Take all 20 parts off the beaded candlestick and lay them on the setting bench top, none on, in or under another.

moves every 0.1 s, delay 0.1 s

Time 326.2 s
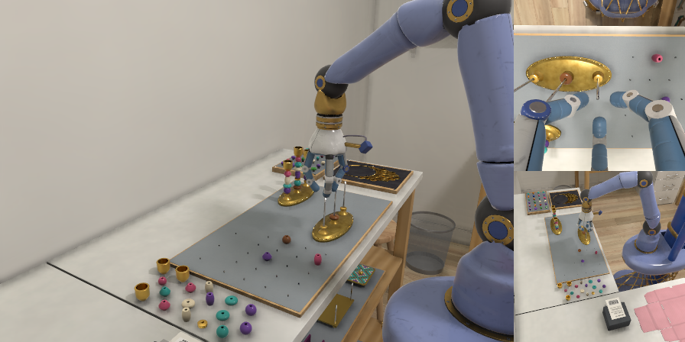C519 R540592481500600500412500452030t500477646i520511647m480512647e584493422

R500521500
R500521499
R500521499
R500521499
R500521500
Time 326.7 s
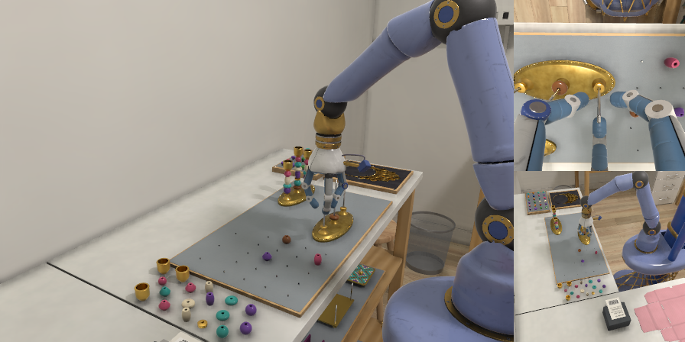C519 R540603481500600500412500452030t500477646i520511647m480512647e581495427

R500521500
R501520500500501500500
R501519500
R500514500
R500509500
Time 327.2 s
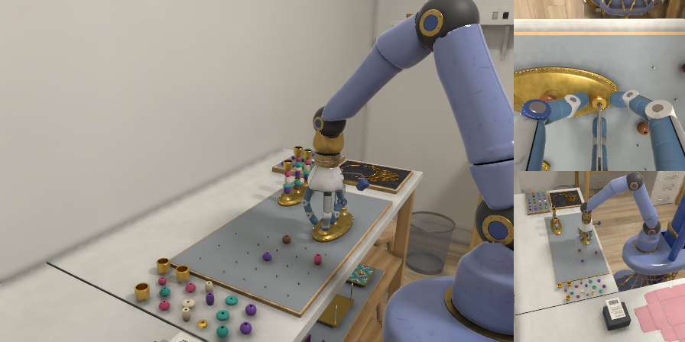C519 R540614481500600500412500453030t500477646i520511647m480512647e578498432

hold
R500501500
hold
Rt500504500i496498500m505497500
hold
Rt500504500i496498500m505497500
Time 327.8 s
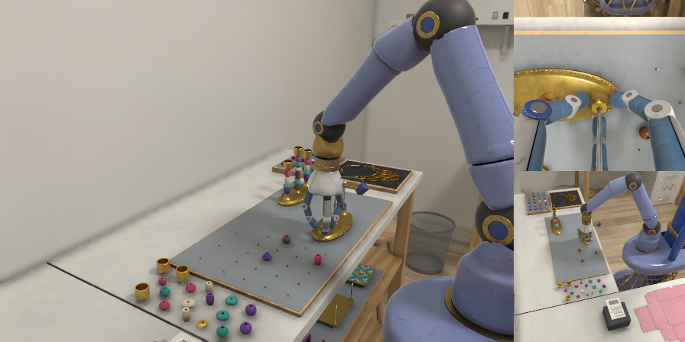C519 R540616481500600500412500453026t500479646i519511647m482511647e577499433

Rt500504500i495497500m505497500
Rt500504500m505497500
Rt500504501i495497500m505497500
Rt500501500i499499499m502499499
Rt500503498i495497497m505497497
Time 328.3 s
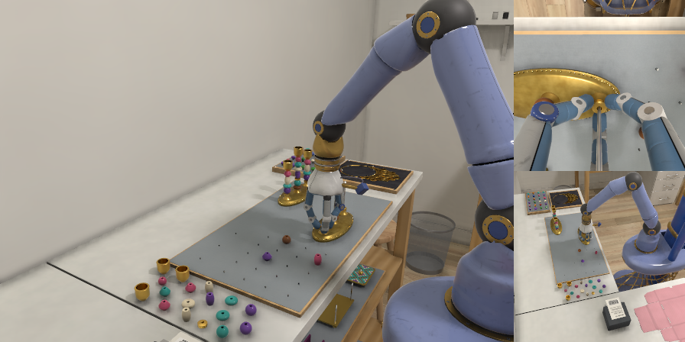C519 R540616481500600500412500453015t500484647i514508647m488507648e577499433

Rt500505497i492496496m508495495
hold
Ri493496497
hold
hold
R500496500
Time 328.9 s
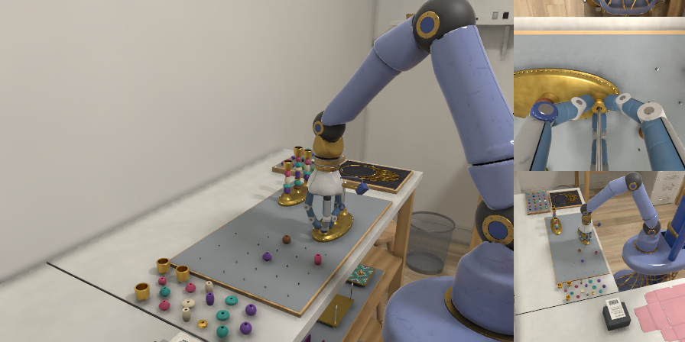C519 R540616481500600500412500453014t500484646i513508647m488507647e577499433

R500491500
R500485500
R500481499
R500479499
R500478500
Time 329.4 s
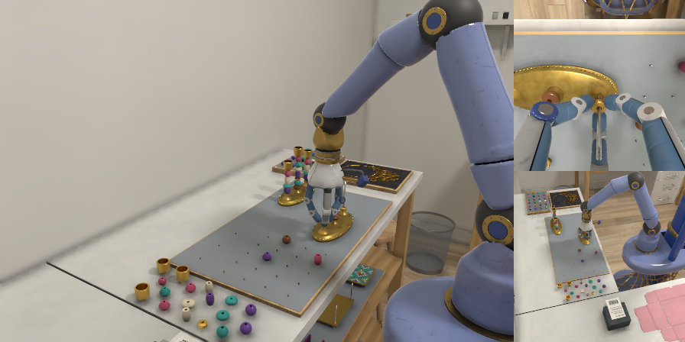C519 R540610481500600500412500453014t500484646i513507647m488507647e579497430

R500477500
R500477500
R500477500
R500477500
R500479499
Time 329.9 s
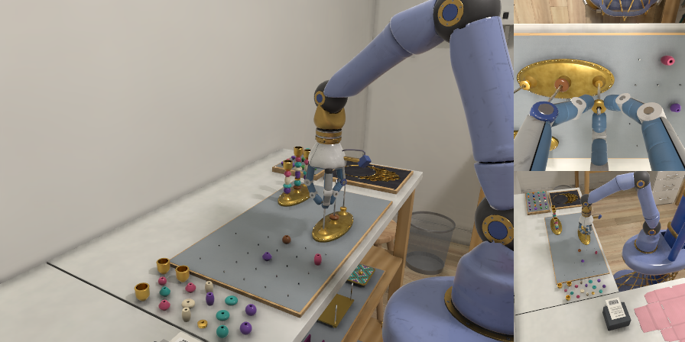C519 R540598481500600501412500453014t500484646i513507647m488507647e583494425

R499481498
R496485491
R492489483i494495497m506496497
R489493475
R487495470
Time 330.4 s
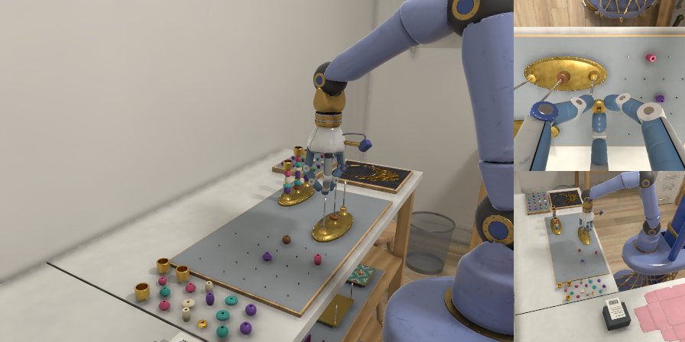C519 R538589477500600501412500453014t500484646i513507647m488507647e585492420

R483496463
R480498458
R479500454499499500500
R478501452
R478502451i494497497m505497498
